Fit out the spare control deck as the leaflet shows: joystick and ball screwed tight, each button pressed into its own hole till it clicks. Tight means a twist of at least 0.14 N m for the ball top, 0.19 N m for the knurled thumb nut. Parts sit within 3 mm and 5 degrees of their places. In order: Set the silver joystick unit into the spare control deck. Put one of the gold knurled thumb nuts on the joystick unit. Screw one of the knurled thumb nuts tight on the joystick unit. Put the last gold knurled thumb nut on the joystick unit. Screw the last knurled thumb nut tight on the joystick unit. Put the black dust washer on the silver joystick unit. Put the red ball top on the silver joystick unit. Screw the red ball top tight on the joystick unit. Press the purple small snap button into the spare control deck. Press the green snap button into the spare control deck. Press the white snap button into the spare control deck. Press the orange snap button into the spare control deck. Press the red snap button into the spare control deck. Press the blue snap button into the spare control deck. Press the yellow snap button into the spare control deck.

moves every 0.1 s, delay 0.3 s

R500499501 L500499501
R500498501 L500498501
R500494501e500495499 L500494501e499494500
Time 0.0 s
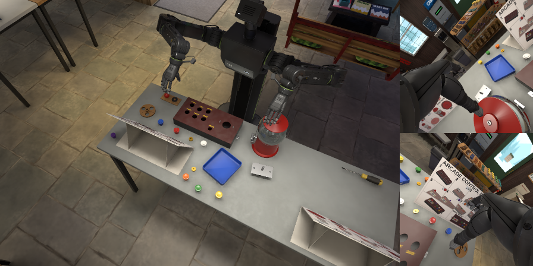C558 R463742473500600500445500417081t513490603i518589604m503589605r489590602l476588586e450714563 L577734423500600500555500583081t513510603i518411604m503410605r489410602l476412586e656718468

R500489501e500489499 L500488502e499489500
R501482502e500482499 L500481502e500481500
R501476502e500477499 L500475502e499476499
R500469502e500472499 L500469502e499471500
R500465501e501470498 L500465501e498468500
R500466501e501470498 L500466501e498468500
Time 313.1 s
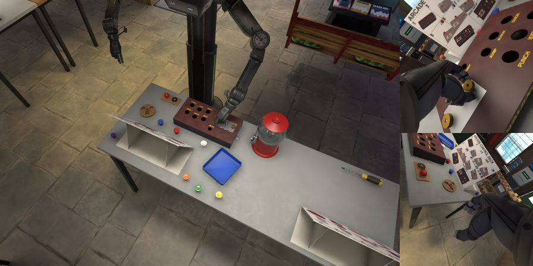C558 R374771558500600500521500402050t513508604i520571606m505571605r492534556l482533550e372711653 L527806464500600499575501566029t514481604i520441605m506439605r492466551l482467546e573713526

L500499500499461500500
L504498498498451499500
L507498497498442499500
L508499498498434499500l500499501
L508499500499429499500
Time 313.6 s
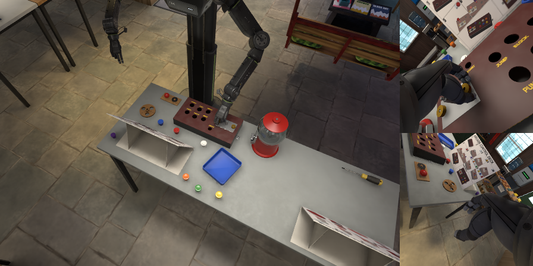C558 R374771559500600500521500402050t513508604i520571606m505571605r492534556l482533550e372711653 L524806466498600500546500589028t512481604i520440605m506440605r492467555l482468549e575718532

L506500502499438498500t500495500i500504500m500505500l500500501
hold
L501500502499490499500t500495500i500504500m500505500
L501500501500523499500t501500500i500504500m500504500
L501500501500548499500t501497499i500501500m500502499e544469486
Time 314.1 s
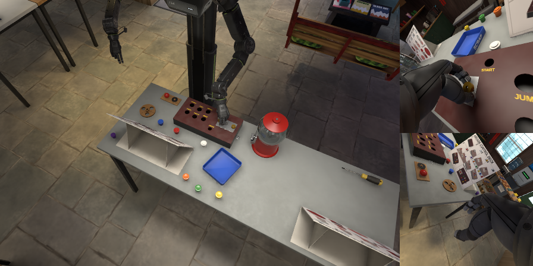C558 R373771559500600500521500402050t513508604i520571606m505571605r492534556l482533550e372711653 L526805464500600499468501595025t512480605i520442605m506442605r492467555l482467550e560739548

L501501501500562500500t501491498i500502499m500504498r500499499l500500499
L501500501500564500500t501485496i499504498m499506497r500500497l501500498
L502499501500556501500t500484495i499505498
L502499500501548501500t499486496m500508497l501500498
L502499500501542502500i500503500r500500498
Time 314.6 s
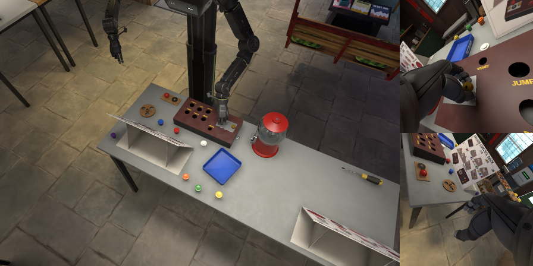C558 R374771559500600500521500402050t513508604i520571606m505571605r492534556l482533550e372711653 L525806465501600498505502600019t513477604i520446605m506445605r492466555l482468549e565735546

L503498500500535501500m500509497r500500498l500500498
L508498498499527500500m500508497r500500498l500500498
L509498496499520500500r500500498l500500498e496473472
L508498496499517500500t497489496r500500498l500500498e497489487
L505498496499516500500t494489497r500500498l500499498e498503500
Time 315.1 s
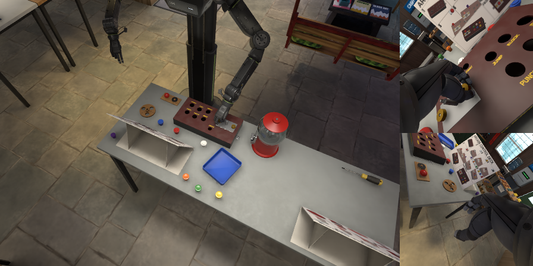C558 R374771559500600500521500402050t513508604i520571606m505571605r492534556l482533550e372711653 L524806466499600500563501578014t514475604i519450604m505446605r492467551l483468547e574716530

L504498497499517500500t492490497i500502499r499499498
L504498497499518500500
L503498497499518501500
L503498496499526501500t490490496r500499499l500499499
L503498496500541500500
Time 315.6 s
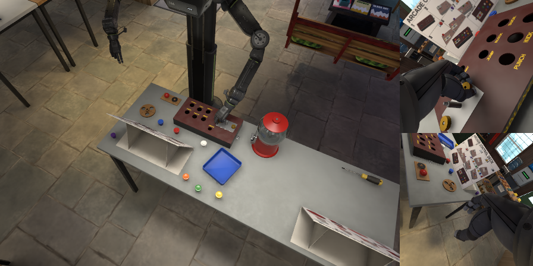C558 R373771559500600500521500402050t513508604i520571606m505571605r492534556l482533550e372711653 L525806466499600499579501561014t518474604i520450604m506445605r492466548l482467544e573711524

L503498496499544501500
L502498495499533501500
L502498495
hold
L501498495500503501500
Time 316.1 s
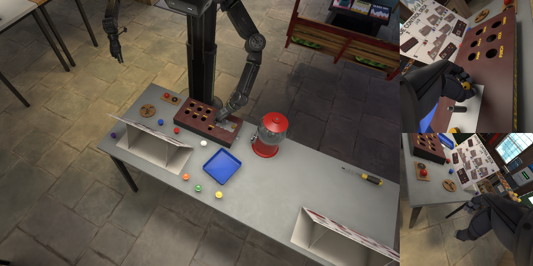C558 R373771559500600500521500402050t513508604i520571606m505571605r492534556l482533550e372711653 L526806466499600500597501523014t516474604i520449604m506445605r492465547l482466543e568717524

hold
L501498495
hold
hold
L501498495499497500500t495495499i500501500m500505499r500499500
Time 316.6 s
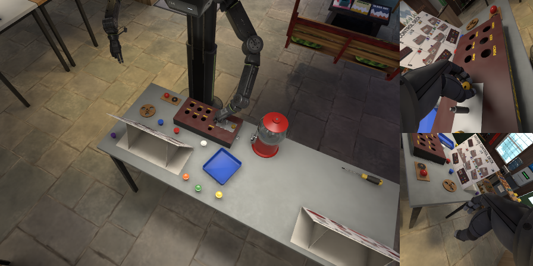C558 R373771559500600500521500402050t513508604i520571606m505571605r492534556l482533550e372711653 L526806466498600500599502512015t516474604i520449604m506445605r492465547l482466543e565719523

L501498495499492500500t499500500i500501500m500501500r500500499
L501498495499474500500t500501500i500499500m500499500r500501500
L501499496499458500500t499501500i500498500m500498500r500501500
L501499498499456500500t498501500m500497500
L501498501499464501500t498501500i499499500m500497500
L500498501499474502500t498501499i499500499m500496500r500499500
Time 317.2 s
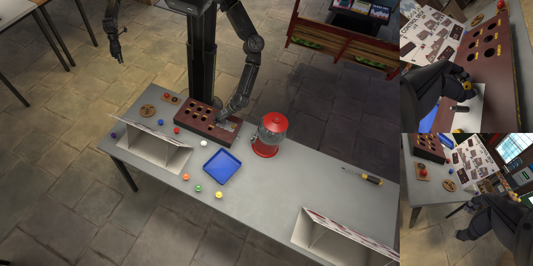C558 R373771559500600500521500402050t513508604i520571606m505571605r492534556l482533550e372711653 L526806465499600500597501526019t519477604i521447605m506444606r492466547l482466543e566718523

L500499501499479501500t498501499i499500499m500498500e505483491
L500499501500482501500
L497499503500483502500e502490494
L498499503500483502500t500499500e504506510
L499499502500481501500
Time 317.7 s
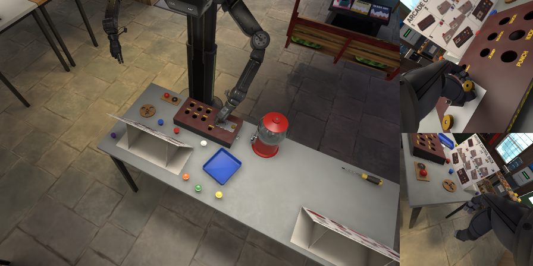C558 R373771559500600500521500402050t513508604i520571606m505571605r492534556l482533550e372711653 L526806464500600499577501564025t516479604i520445604m506440606r492465547l482466543e573712525

L500499501500473500500t501499500
L502499500499464499500
L504499499499454499500t500500501i500499501r500501501l500500501
L507499498498444499500
L508499498498435499500t499500500
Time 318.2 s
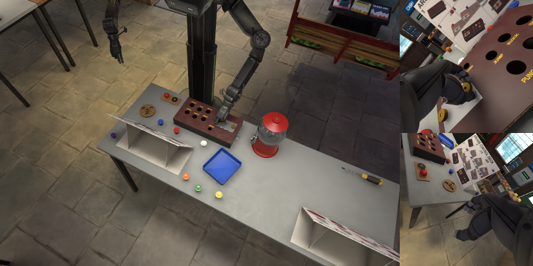C558 R374771559500600500521500402050t513508604i520571606m505571605r492534556l482533550e372711653 L525806465498600500558501581024t516479604i520445604m506440606r492465547l482466543e575714528

L508499499499430498500t498501500i500499500m499500500r500500503l500500502
L506499501499433498500t497497500i500502501m499504500r500500507l501501506
L503499502499453498500t497497500i500500501m499502499
L501500502499480499500t499492498i500502499m499504498r500500503l500501503
L500500501500514499500t500488497i499504498m500504498r500500498l500500498e514493497
